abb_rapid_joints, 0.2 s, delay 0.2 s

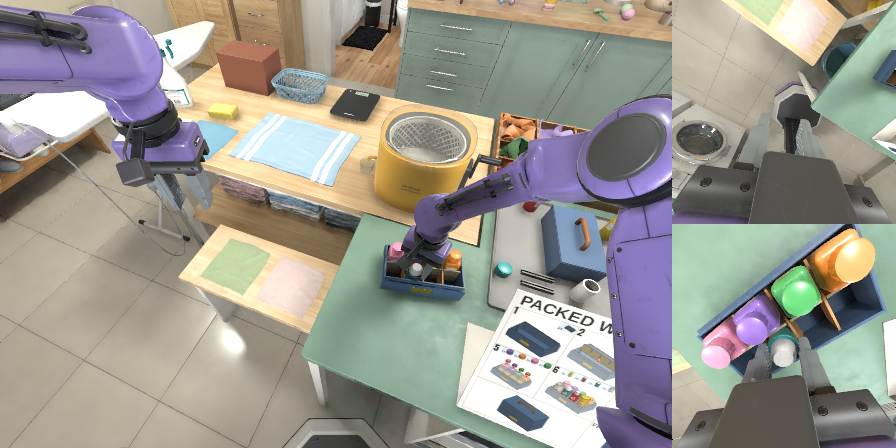R joints 120 9 15 96 -27 -35 75, 502 -201 80, 0 -1 -100, -55 -83 1, 36. L joints 170 16 13 110 2 -76 40, 449 226 391, 0 -1 -100, 0 -100 1, 35. Torso joints 831. Base. Head 0 52. Camera 125 0 740, 62 0 -79, 0 -100 0
T_ROB_R: MoveAbsJ [120.1,8.9,14.5,96.1,-27.4,-35.1,75.0], vmax, fine, tool0;
T_ROB_R: g_MoveTo 35.8;
T_ROB_L: MoveAbsJ [169.8,15.8,12.6,109.8,2.4,-76.1,40.1], vmax, fine, tool0;
T_ROB_L: g_MoveTo 34.8;
Set_torso [831.2];
Set_base [0.0,0.0,0.0];
Set_head [0.0,52.0];

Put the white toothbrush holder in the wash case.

T_ROB_R: MoveAbsJ [127.8,11.6,15.1,99.5,-24.4,-40.6,74.1], vmax, fine, tool0;
Set_head [0.1,52.0];
